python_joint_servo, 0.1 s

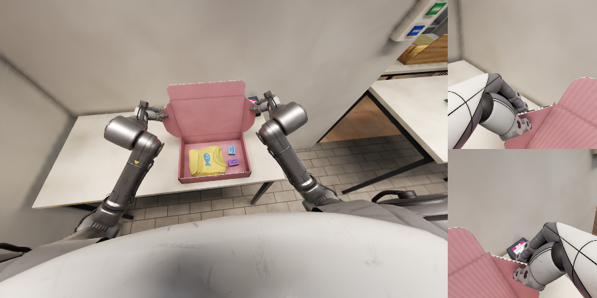R joints 10 21 -22 133 -5 -84 97, 585 -202 263, 52 54 -66, 69 -73 -6, 0, tips 17 40 134, 25 54 135, 6 55 135, -12 55 132. L joints 12 24 -26 131 -3 -82 101, 594 184 262, 50 -57 -66, -71 -70 6, 0, tips 17 -41 134, 24 -56 135, 6 -56 136, -12 -56 132. Torso joints 840. Base. Camera 121 -9 723, 51 -7 -86, -13 -99 0
right.servo_j([0.167, 0.366, -0.388, 2.316, -0.085, -1.464, 1.699])
right.gripper.move(0.000)
right.move_thumb(0.017, 0.040, 0.134)
right.move_index(0.025, 0.054, 0.135)
right.move_middle(0.006, 0.055, 0.135)
right.move_ring(-0.012, 0.055, 0.132)
left.servo_j([0.206, 0.426, -0.453, 2.292, -0.059, -1.432, 1.771])
left.gripper.move(0.000)
left.move_thumb(0.017, -0.041, 0.134)
left.move_index(0.024, -0.056, 0.135)
left.move_middle(0.006, -0.056, 0.136)
left.move_ring(-0.012, -0.056, 0.132)
torso.move(0.840)
base.move(0.000, 0.000, 0.000)

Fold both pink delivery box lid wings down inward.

right.servo_j([0.172, 0.349, -0.404, 2.313, -0.114, -1.489, 1.724])
right.move_thumb(0.016, 0.051, 0.130)
right.move_index(0.024, 0.048, 0.133)
right.move_middle(0.007, 0.053, 0.133)
right.move_ring(-0.011, 0.050, 0.130)
left.servo_j([0.214, 0.410, -0.464, 2.289, -0.074, -1.460, 1.791])
left.move_thumb(0.016, -0.052, 0.130)
left.move_index(0.024, -0.052, 0.133)
left.move_middle(0.006, -0.049, 0.134)
left.move_ring(-0.011, -0.053, 0.130)
